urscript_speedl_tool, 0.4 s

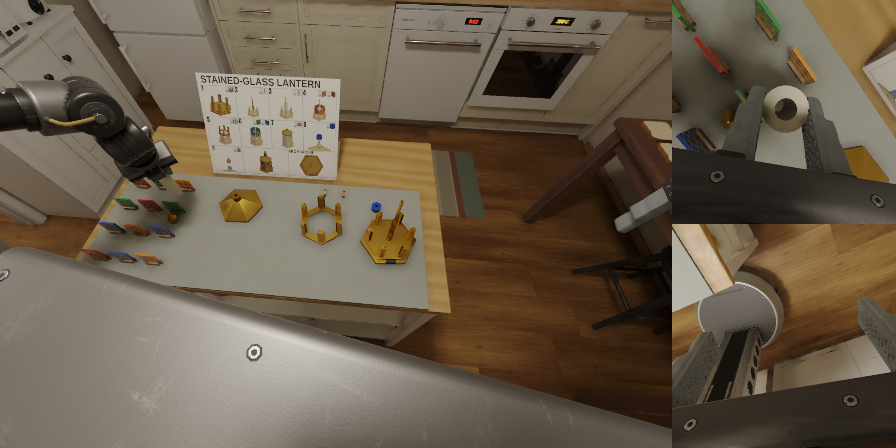R 456 318 177, 0 100 0, 97 0 -26, 110. L -469 558 490, -28 88 38, 80 0 59, 30. Base. Head 15 59. Camera 717, 0 86 51, 100 0 0

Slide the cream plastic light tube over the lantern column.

speedl(in_tool([0.000, 0.000, 0.000, 0.00, 0.00, 0.00]), a=5) # right
rq_move(0) # right
speedl(in_tool([-0.117, 0.159, -0.144, -0.23, 0.01, 0.44]), a=5) # left
rq_move(255) # left
set_base([0.000, 0.000, 0.000])
set_head([0.00, 0.00])
